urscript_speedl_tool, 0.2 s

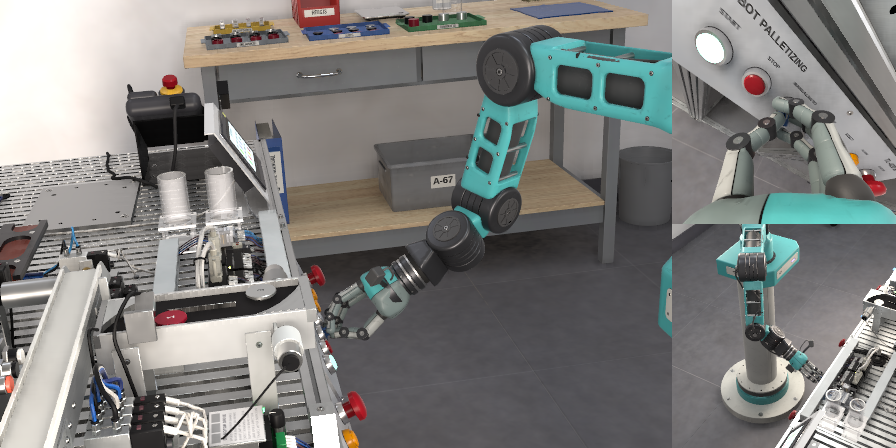R -44 626 1182, -84 52 -13, -48 -62 62, 2, tips 0 -6 121, 19 -4 120, 0 10 123, -19 -4 120. Camera 1345, -2 36 93, 100 7 0

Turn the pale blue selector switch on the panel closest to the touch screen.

speedl(in_tool([-0.006, 0.001, -0.017, 0.00, 0.00, 0.00]), a=5)
rq_move(252)
set_thumb([0.000, -0.061, 0.026])
set_index([0.000, 0.000, 0.000])
set_middle([0.000, 0.050, 0.015])
set_ring([0.000, 0.000, 0.000])
